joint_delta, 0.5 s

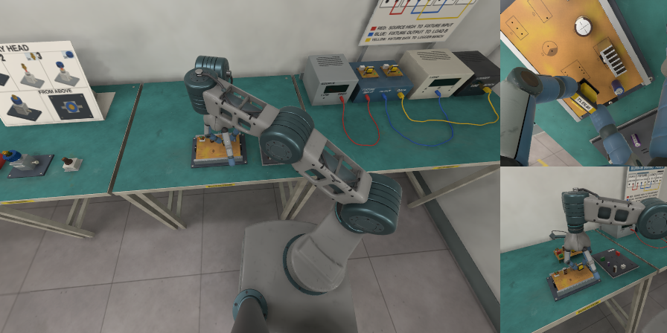R joints 42 -107 56 34 71 90 64, 445 290 91, 0 -1 -100, 34 -94 1, 26, tips 0 -22 157, 107 0 151, 0 23 158, -113 0 147. Torso joints 491. Camera 7 167 647, 50 4 -86, 7 -100 0

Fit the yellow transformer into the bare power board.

R483498523478487497628485t500505498i500500500m500492497r499500500 T497
